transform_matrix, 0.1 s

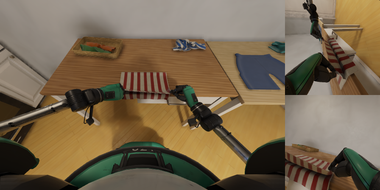R 412 -160 879, 58 57 -58, 71 0 70, 0, tips 7 46 122, 19 40 122, 6 45 63, -10 43 56, -22 42 51. L 414 124 877, 77 0 -64, 2 100 3, 0, tips 13 -39 125, 17 -51 126, 7 -45 63, -10 -43 56, -22 -41 51. Base. Head 0 52. Camera 117 0 1306, 53 0 -85, 0 -100 0
right matrix: -0.398 0.710 0.581 0.412 0.822 -0.004 0.569 -0.160 0.406 0.705 -0.582 0.879; gripper: 0.000; thumb: 0.007 0.046 0.122; index: 0.019 0.040 0.122; middle: 0.006 0.045 0.063; ring: -0.010 0.043 0.056; little: -0.022 0.042 0.051
left matrix: -0.641 0.022 0.767 0.414 0.037 0.999 0.002 0.124 -0.766 0.029 -0.642 0.877; gripper: 0.000; thumb: 0.013 -0.039 0.125; index: 0.017 -0.051 0.126; middle: 0.007 -0.045 0.063; ring: -0.010 -0.043 0.056; little: -0.022 -0.041 0.051
base: 0.000 0.000 0.000
head: -0.001 0.906

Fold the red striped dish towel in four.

right matrix: -0.407 0.707 0.579 0.411 0.819 0.002 0.573 -0.160 0.404 0.707 -0.580 0.878; thumb: 0.016 0.060 0.117; index: 0.021 0.031 0.117
left matrix: -0.640 0.021 0.768 0.414 0.036 0.999 0.003 0.124 -0.767 0.030 -0.641 0.875; thumb: 0.017 -0.061 0.117; index: 0.021 -0.032 0.118; middle: 0.007 -0.044 0.063; little: -0.021 -0.041 0.051
head: 0.000 0.905
